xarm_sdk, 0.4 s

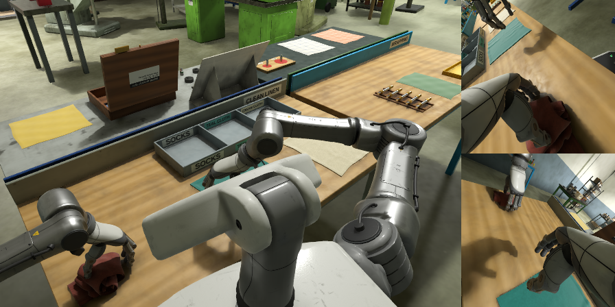R 512 -151 113, 0 0 -100, 61 79 0, 59, tips 12 13 134, 25 88 136, 7 88 135, -12 89 131. L 482 194 34, -7 26 -96, -25 93 27, 86, tips 10 0 134, 25 -102 135, 7 -102 135, -12 -103 131. Base. Camera -125 123 755, 74 -34 -58, -43 -90 -1
right.set_servo_cartesian([512.1, -150.5, 113.1, -179.9, -0.1, 142.2])
right.set_gripper_position(488)
right.move_thumb(12.3, 12.7, 134.5)
right.move_index(24.9, 88.3, 135.6)
right.move_middle(6.5, 88.4, 135.5)
right.move_ring(-11.5, 88.9, 131.5)
left.set_servo_cartesian([481.8, 194.2, 33.9, 164.2, 0.0, -164.9])
left.set_gripper_position(707)
left.move_thumb(10.3, 0.3, 133.6)
left.move_index(25.3, -102.2, 135.4)
left.move_middle(6.7, -102.3, 135.4)
left.move_ring(-11.8, -102.8, 131.1)
base.move(0.0, 0.0, 0.0)

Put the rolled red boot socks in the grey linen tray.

right.set_servo_cartesian([512.2, -150.6, 113.0, -179.9, -0.1, 142.2])
right.set_gripper_position(487)
right.move_thumb(12.1, 12.6, 134.4)
right.move_index(24.9, 88.5, 135.6)
right.move_middle(6.5, 88.9, 135.5)
right.move_ring(-11.5, 89.1, 131.5)
left.set_servo_cartesian([481.6, 196.5, 33.2, 164.2, -0.1, -164.4])
left.set_gripper_position(618)
left.move_thumb(11.3, -5.8, 133.6)
left.move_index(25.3, -97.2, 135.4)
left.move_middle(6.7, -97.2, 135.4)
left.move_ring(-11.8, -96.9, 131.1)
base.move(0.0, 0.1, 0.0)
